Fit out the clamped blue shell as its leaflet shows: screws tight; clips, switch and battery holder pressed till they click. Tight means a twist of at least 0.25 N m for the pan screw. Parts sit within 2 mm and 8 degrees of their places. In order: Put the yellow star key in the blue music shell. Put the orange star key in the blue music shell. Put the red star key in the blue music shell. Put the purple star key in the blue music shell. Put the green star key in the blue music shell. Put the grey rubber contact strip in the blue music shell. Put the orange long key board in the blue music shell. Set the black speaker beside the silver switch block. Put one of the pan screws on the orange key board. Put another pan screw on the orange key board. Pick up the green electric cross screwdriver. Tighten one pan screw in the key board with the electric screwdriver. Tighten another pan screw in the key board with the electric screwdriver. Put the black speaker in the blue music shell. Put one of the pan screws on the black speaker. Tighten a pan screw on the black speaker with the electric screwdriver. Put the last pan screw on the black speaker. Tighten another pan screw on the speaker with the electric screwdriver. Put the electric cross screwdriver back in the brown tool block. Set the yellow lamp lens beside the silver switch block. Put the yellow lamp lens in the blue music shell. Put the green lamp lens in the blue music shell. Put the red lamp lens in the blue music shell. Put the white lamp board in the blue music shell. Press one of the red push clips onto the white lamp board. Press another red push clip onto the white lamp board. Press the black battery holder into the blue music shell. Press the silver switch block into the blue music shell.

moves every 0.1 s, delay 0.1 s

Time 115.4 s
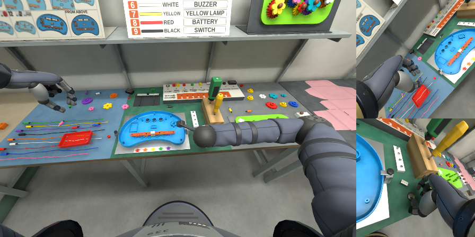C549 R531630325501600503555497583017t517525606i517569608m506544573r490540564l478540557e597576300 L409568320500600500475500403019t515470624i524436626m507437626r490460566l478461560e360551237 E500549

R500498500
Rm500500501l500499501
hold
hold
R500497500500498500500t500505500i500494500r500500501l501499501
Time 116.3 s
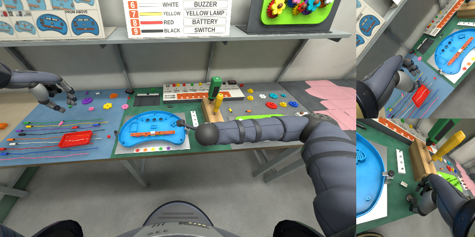C549 R531627327502600503544496590008t517530606i518563608m506544574r490540566l479539560e599573300 L409568320500600500475500403019t515470624i524436626m507437626r490460566l478461560e360551237 E500549

R496492516501484500500t500501500
R495494518501483500500t500499500i500498499e509486497
R496496518501484500500t500501499i500497498m500500498r500500498l500501498
R495497518501484500500t500502500i500500499m500500501r499500500l500501500
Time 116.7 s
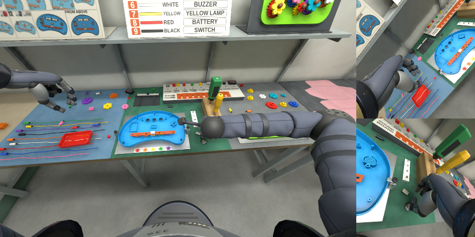C549 R529624334502600505522495597007t517530606i518561608m506544574r490540566l479539559e603567298 L409568320500600500475500403019t515470624i524436626m507437626r490460566l478461560e360551237 E500549

R495498519501484500500i500501500m500500501
R495499519501483500500r500500501l500500501
R495500519501483501500
R495501519502484501500
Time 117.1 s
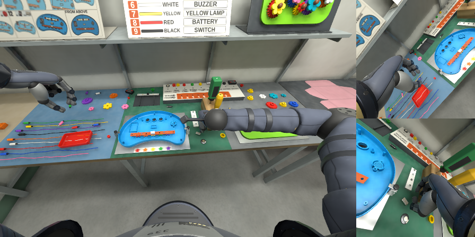C549 R526624342500600506497494600005t517532607i518562608m506543574r490540566l479539560e606565296 L409568320500600500475500403019t515470624i524436626m507437626r490460566l478461560e360551237 E500549

R495502519502484501500e503494498
R495505518501484501500
R495507517501484501500
R496510513501485500500
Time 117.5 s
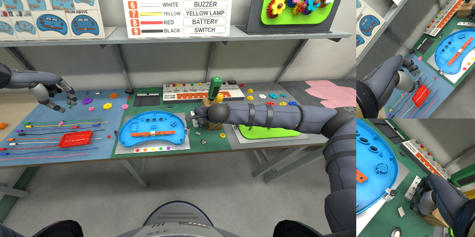C549 R524626350498600507473492596005t517532606i518562608m506543574r490540566l479539560e607564296 L409568320500600500475500403019t515470624i524436626m507437626r490460566l478461560e360551237 E500549

R498512508501487500500
R499512503501491501500
R500511500500494501500
R500509500
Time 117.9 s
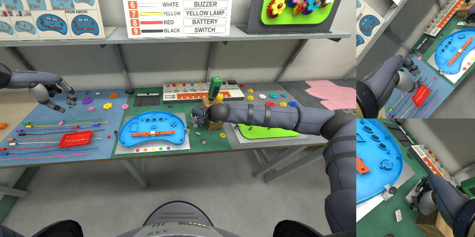C549 R523631353497600508459492591005t517533606i518562608m506543574r490540566l479539560e607565295 L409568320500600500475500403019t515470624i524436626m507437626r490460566l478461560e360551237 E500549

R500507500
R500504500
hold
hold
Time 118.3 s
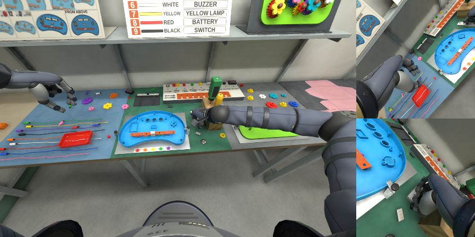C549 R523633353496600508459492591005t517532606i518562608m506543574r490540566l479539560e607566295 L409568320500600500475500403019t515470624i524436626m507437626r490460566l478461560e360551237 E500549

hold
hold
hold
Rt500505500i500495500
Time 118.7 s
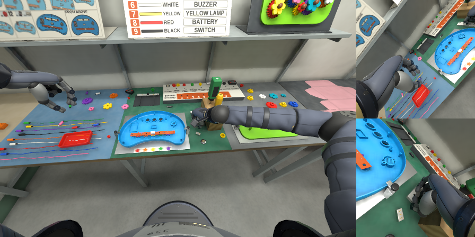C549 R523632353496600508459492591005t517532606i518562608m506543574r490540566l479539560e607566295 L409568320500600500475500403019t515470624i524436626m507437626r490460566l478461560e360551237 E500549

hold
hold
Rt501497500i501495500
Ri501495500
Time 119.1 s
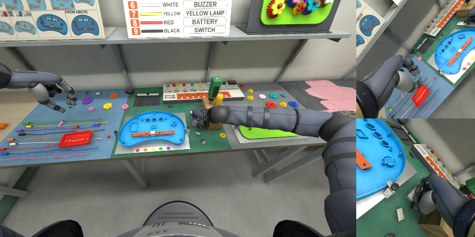C549 R523632353496600508459492591000t517535607i518557608m506543574r490540566l479539560e607566295 L409568320500600500475500403019t515470624i524436626m507437626r490460566l478461560e360551237 E500549

Ri500495500
Rt500501499i500499499
Rm500500498r500500498l500500499
Rt500503499i500500499l500500498
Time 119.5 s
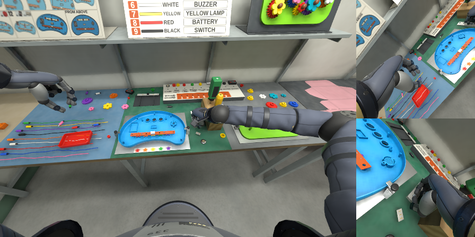C549 R523632353496600508459492591000t518533606i519553608m506543574r490540566l479539560e607566295 L409568320500600500475500403019t515470624i524436626m507437626r490460566l478461560e360551237 E500549

Rm500500498
Rt500501500m500500498r500500499
hold
Rr500501499
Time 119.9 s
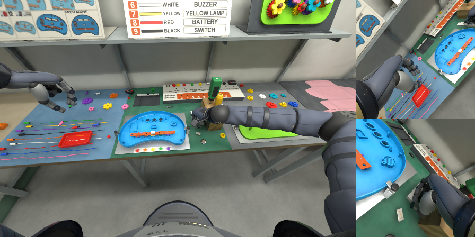C549 R523632353496600508459492591000t518535606i519554607m506544572r490540564l479539558e607566295 L409568320500600500475500403019t515470624i524436626m507437626r490460566l478461560e360551237 E500549

R500499500
hold
R500499500i500499500
hold
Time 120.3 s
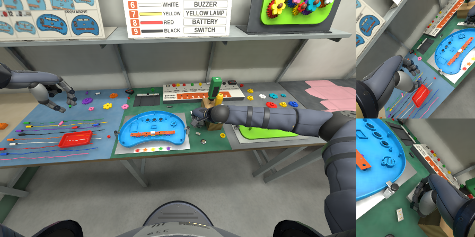C549 R523632353496600508459492591000t518535606i519554607m506544571r490541563l479539558e607566295 L409568320500600500475500403019t515470624i524436626m507437626r490460566l478461560e360551237 E500549

R501498499
hold
R500499500i500498500
Rt500501500i500499500
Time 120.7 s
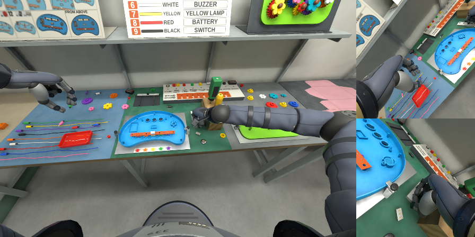C549 R523632352496600508459492591000t518535606i519553608m506544571r490541563l479539558e607566295 L409568320500600500475500403019t515470624i524436626m507437626r490460566l478461560e360551237 E500549

hold
Rt500502499
Ri500499499
hold
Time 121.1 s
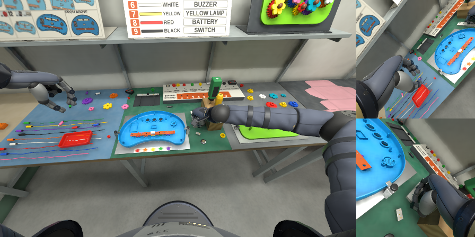C549 R523632353496600508459492591000t518535606i519553608m506544571r490541563l479539558e607566295 L409568320500600500475500403019t515470624i524436626m507437626r490460566l478461560e360551237 E500549

hold
R500498500
R500496500
R501494500
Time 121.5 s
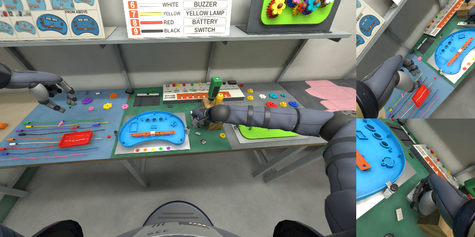C549 R523631353496600508459492591000t518535606i519553608m506544571r490541563l479539558e607566295 L409568320500600500475500403019t515470624i524436626m507437626r490460566l478461560e360551237 E500549

R501493500
R500489500
R499484500
R496476497e500486502
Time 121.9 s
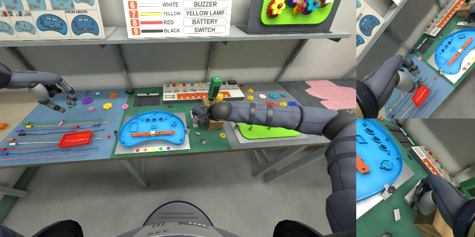C549 R523626353496600508459491591000t518535606i519553608m506544571r490541563l479539558e608563295 L409568320500600500475500403019t515470624i524436626m507437626r490460566l478461560e360551237 E500549

R491470494e498482504
R481470489e493483508
R473475485
R469483482
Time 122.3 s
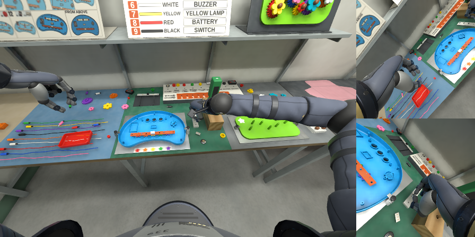C549 R518615349496600508459491591000t518535606i519553608m506544571r490541563l479539558e607558297 L409568320500600500475500403019t515470624i524436626m507437626r490460566l478461560e360551237 E500549

R467491481
R466500480
R465505480
R468512482
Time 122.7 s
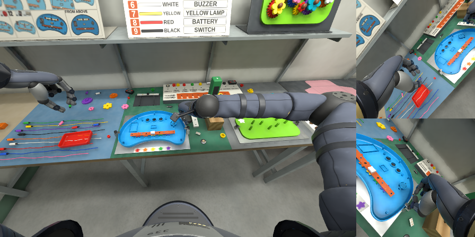C549 R502613340496600508459492591000t518535606i519553608m506544571r490541563l479539558e594558305 L409568320500600500475500403019t515470624i524436626m507437626r490460566l478461560e360551237 E500549

R473518485e476512511
R484519491e482509507
R493517496
R498512498
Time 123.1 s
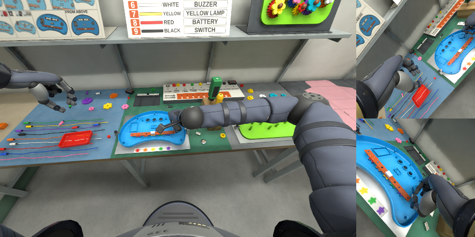C549 R494620336497600508459492591000t518535606i519553608m506544571r490541563l479539558e586562308 L409567320500600500475500403019t515470624i524436626m507437626r490460566l478461560e360551237 E500549

R500507499
R501504499
hold
hold
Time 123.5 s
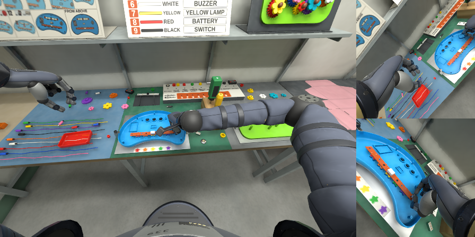C549 R494622335496600508459492591000t518535606i519553608m506544571r490541563l479539558e586564308 L409567320500600500475500403019t515470624i524436626m507437626r490460566l478461560e360551237 E500549

R500500500
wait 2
R501500500499500504500
R501500500498500508500
R502500500497500509500
R502500499497500509500
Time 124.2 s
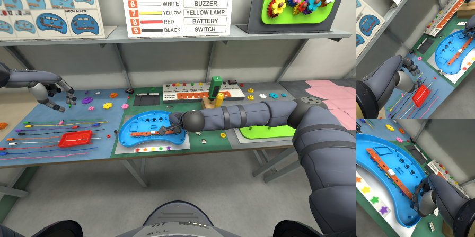C549 R494622335489599506460490591000t518535606i519553608m506544571r490541563l479539558e590566306 L409567320500600500475500403019t515470624i524436626m507437626r490460566l478461560e360551237 E500549

R501500499498500506500
hold
hold
hold
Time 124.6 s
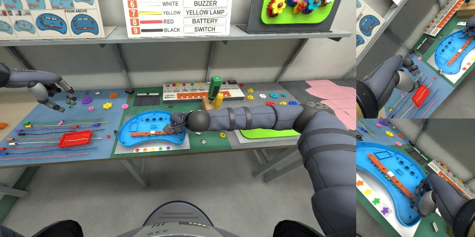C549 R494622335483598503460490591000t518535606i519553608m506544571r490541563l479539558e593567305 L409567320500600500475500403019t515470624i524436626m507437626r490460566l478461560e360551237 E500549

hold
hold
R500500501
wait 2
R500501500
hold
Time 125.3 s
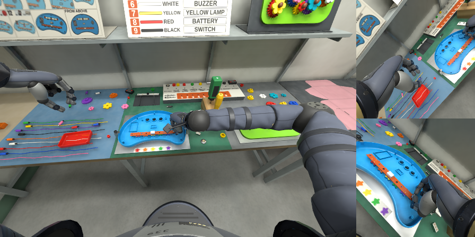C549 R494622335483598503460490591000t518535606i519553608m506544571r490541563l479539558e593567305 L409567320500600500475500403019t515470624i524436626m507437626r490460566l478461560e360551237 E500549

R499502500
R499502500
R500502500
R501502500
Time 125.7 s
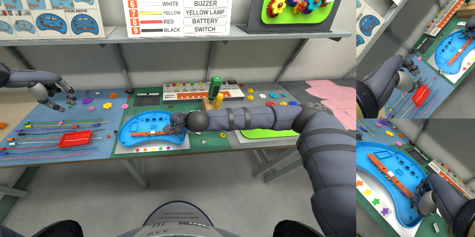C549 R493623335483598503460490591000t518535606i519553608m506544571r490541563l479539558e592568305 L409567320500600500475500403019t515470624i524436626m507437626r490460566l478461560e360551237 E500549

R501502500
R500502500
R500502500
hold
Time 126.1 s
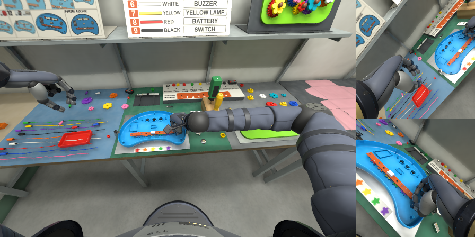C549 R494624335483598503460490591000t518535606i519553608m506544571r490541563l479539558e592569304 L409567320500600500475500403019t515470624i524436626m507437626r490460566l478461560e360551237 E500549

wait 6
R500499499
hold
Rt500501500
hold
hold
hold
Rt500500499i500499500
Rt500498500i500502500
Rt500496501i500503500
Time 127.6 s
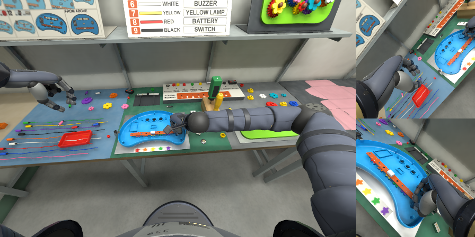C549 R494624335483598503460490591000t517535606i519554608m506544571r490541563l479539558e592569304 L409567320500600500475500403019t515470624i524436626m507437626r490460566l478461560e360551237 E500549

Rt500495501i499505500
Rt500496500i499508500m500500501r500500501l500500501
Rt500499500m500500502r500500502
hold
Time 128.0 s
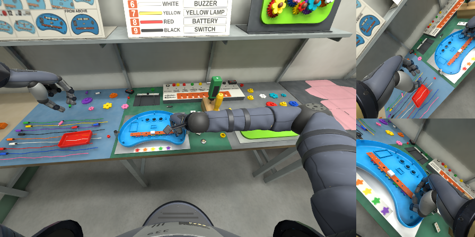C549 R494624335483598503460490591007t517530606i518562608m506543572r490541564l478539558e592569304 L409567320500600500475500403019t515470624i524436626m507437626r490460566l478461560e360551237 E500549

R500496500t500501500m500500502l501500501
R500489499r500499501
R502480501
R507472504e508480499
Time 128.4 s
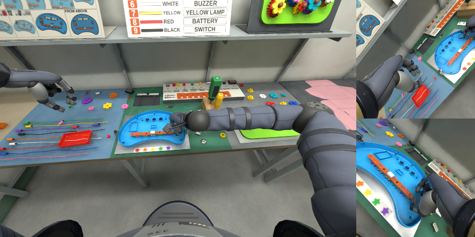C549 R494620335483598503460490591007t517531606i518563608m506543574r490540566l479539559e593566305 L409567320500600500475500403019t515470624i524436626m507437626r490460566l478461560e360551237 E500549

R514468509e514473496
R522471513500500499500e518477492
R527481518501499497500e518484490
R530494524501500495500e515488491
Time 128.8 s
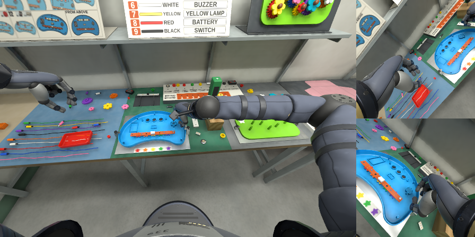C549 R502609341484599504460490591007t517531606i518563608m506543574r490540566l479539559e600558302 L409568320500600500475500403019t515470624i524436626m507437626r490460566l478461560e360551237 E500549

R530506526502500494500
R527516526502500494500
R525524525502500494500
R523528524502500495500
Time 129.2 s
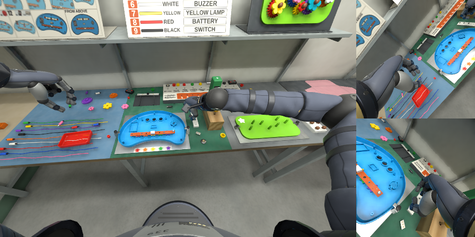C549 R513613351492600506459491591007t517531606i518563608m506543574r490540566l479539559e603556299 L409567320500600500475500403019t515470624i524436626m507437626r490460566l478461560e360551237 E500549

R520529521501500496500
R517530517
R512527512501500500500
R507523505e501508498
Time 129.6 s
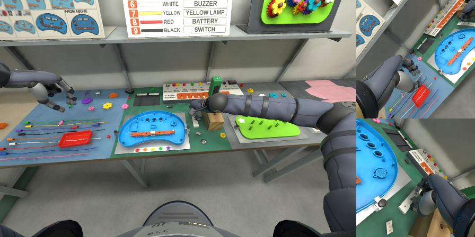C549 R522627359497600507458492591007t517531606i518563608m506543574r490540566l479539559e604563298 L409568320500600500475500403019t515470624i524436626m507437626r490460566l478461560e360551237 E500549

R503516501e500505499
R501509500
R500505499
R500502500
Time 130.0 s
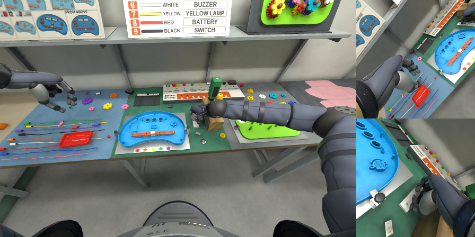C549 R523632360496600508458491591007t517531606i518563608m506543574r490540566l479539559e604565298 L409568320500600500475500403019t515470624i524436626m507437626r490460566l478461560e360551237 E500549

hold
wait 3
Rt500505500i500495500
hold
Ri501495500
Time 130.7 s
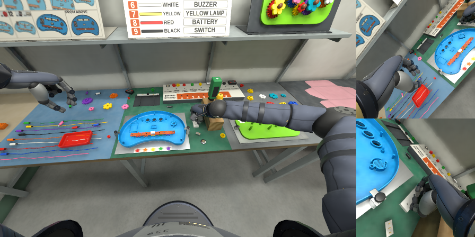C549 R523632360496600508458491591006t517532606i518562608m506543574r490540566l479539559e604565298 L409568320500600500475500403019t515470624i524436626m507437626r490460566l478461560e360551237 E500549

Ri501494500
Rt500496500i501494500
Ri500494500
Rt500499499i500499499
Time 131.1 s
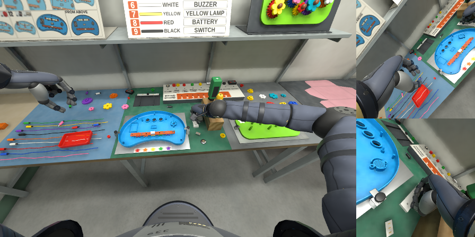C549 R523632360496600508458491591000t517534607i519554608m506543574r490540566l479539559e604565298 L409568320500600500475500403019t515470624i524436626m507437626r490460566l478461560e360551237 E500549

Rm500500499r500500499l500500499
Rt500503500i500500499m500500498r500501498
Rt500502500l500500498
hold
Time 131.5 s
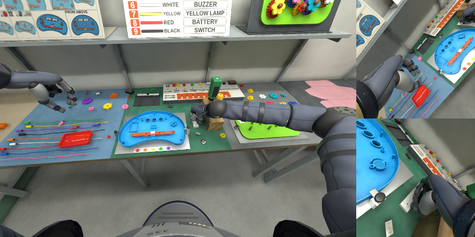C549 R523632360496600508458491591000t517534606i519554608m507544573r490540565l479539559e604565298 L409568320500600500475500403019t515470624i524436626m507437626r490460566l478461560e360551237 E500549

Rm500500499
Rr499500499
hold
R500499500
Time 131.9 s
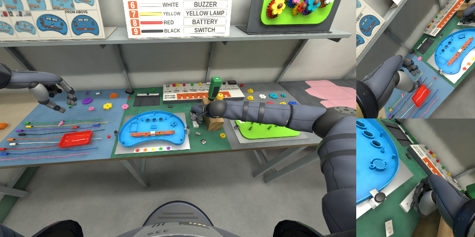C549 R523632360496600508458491591000t517535606i519554608m507544572r490541564l479539557e604565298 L409568320500600500475500403019t515470624i524436626m507437626r490460566l478461560e360551237 E500549

hold
hold
R500499500
hold
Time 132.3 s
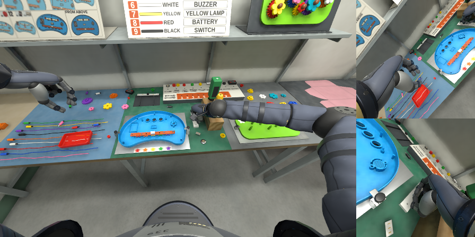C549 R523632360496600508458491591000t517535606i519554608m507544571r490541563l479539557e604565298 L409568320500600500475500403019t515470624i524436626m507437626r490460566l478461560e360551237 E500549

R501499500
R501499500
R500498500
Ri500499500
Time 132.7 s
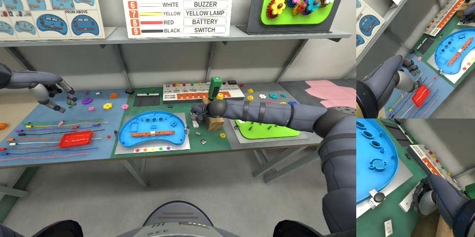C549 R523632360496600508458491591000t517535606i519553608m507544571r490541563l479539557e604565297 L409568320500600500475500403019t515470624i524436626m507437626r490460566l478461560e360551237 E500549

hold
hold
Rt500502499
hold
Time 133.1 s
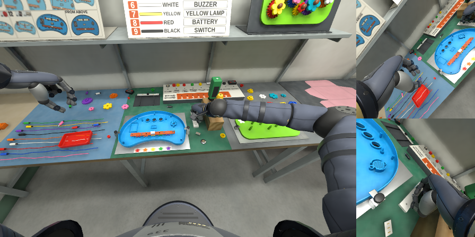C549 R523631360496600508458491591000t517535606i519553608m507544571r490541563l479539557e604565298 L409568320500600500475500403019t515470624i524436626m507437626r490460566l478461560e360551237 E500549

hold
R500499500i500498499
R500497500t500501500
R500494500
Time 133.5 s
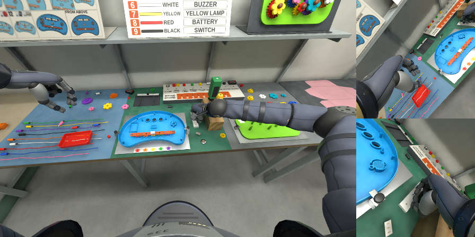C549 R523631360496600508458491591000t517535606i519553608m507544571r490541563l479539557e604564297 L409568320500600500475500403019t515470624i524436626m507437626r490460566l478461560e360551237 E500549

R500492499
R500488499
R498484499
R489480497500499500500
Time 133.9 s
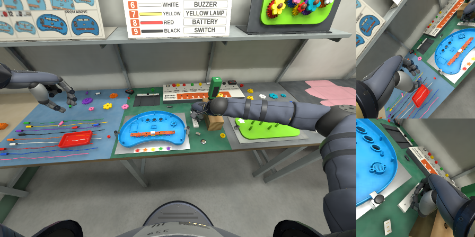C549 R523628360496600508458491591000t517535607i519553608m507543571r490541563l479539557e605563297 L409568320500600500475500403019t515470624i524436626m507437626r490460566l478461560e360551237 E500549

R478478493500498500500
R466480488500497500500e481490514
R456485485500497500500e473493518
R451491482500497499500e466499520
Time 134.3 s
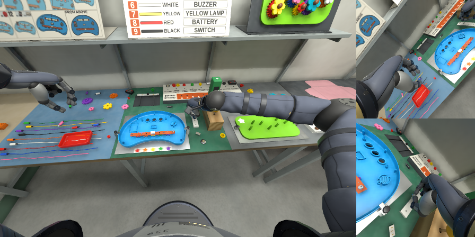C549 R511619356496600508456491589000t517535607i519553608m507543571r490541563l479539557e598559303 L409568320500600500475500403019t515470624i524436626m507437626r490460566l478461560e360551237 E500549

R450496480500497500500e463502519
R450498480500497500500e463503517
R452498481500497500500e462503515
R451498482500497500500e457501514
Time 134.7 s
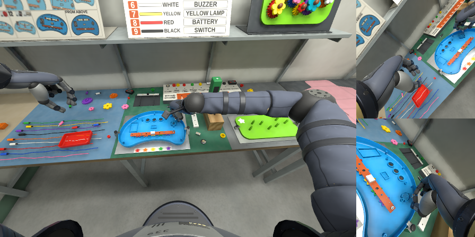C549 R490616348496600508452491587000t517535607i519553608m507543571r490541563l479539557e582560310 L409568320500600500475500403019t515470624i524436626m507437626r490460566l478461560e360551237 E500549

R450498482500497500500e455500512
R450498482500497500500
R450498482500497501500
R451500482500497501500
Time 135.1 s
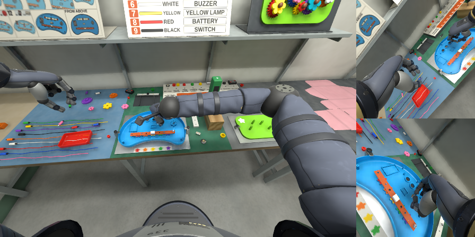C549 R472615341496600507448492585000t517535607i519553608m507543571r490541563l479539557e567559314 L409568320500600500475500403019t515470624i524436626m507437626r490460566l478461560e360551237 E500549

R452502482500497500500e455501501
R457505484e458507498 Le500498499
R464508487500498500500e466522494
R476512491e480528493
